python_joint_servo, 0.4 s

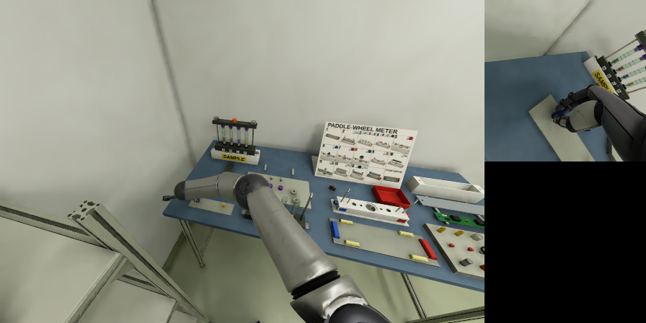R joints 93 5 51 58 -108 -56 97, 647 -34 880, 0 0 -100, 89 -46 0, 6, tips 12 31 105, 20 48 105, 5 51 105, -8 34 54. Torso joints 822. Base. Head -24 40. Camera 129 -36 1504, 70 -31 -64, -41 -91 0
arm.servo_j([1.630, 0.093, 0.882, 1.018, -1.883, -0.970, 1.686])
arm.gripper.move(0.006)
arm.move_thumb(0.012, 0.031, 0.105)
arm.move_index(0.020, 0.048, 0.105)
arm.move_middle(0.005, 0.051, 0.105)
arm.move_ring(-0.008, 0.034, 0.054)
torso.move(0.822)
base.move(0.000, 0.000, 0.000)
head.move(-0.420, 0.696)

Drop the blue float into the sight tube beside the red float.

arm.servo_j([1.708, 0.150, 0.881, 1.133, -1.876, -0.994, 1.705])
arm.gripper.move(0.000)
arm.move_thumb(0.014, 0.040, 0.102)
arm.move_index(0.020, 0.044, 0.104)
arm.move_middle(0.005, 0.046, 0.104)
arm.move_ring(-0.008, 0.034, 0.051)
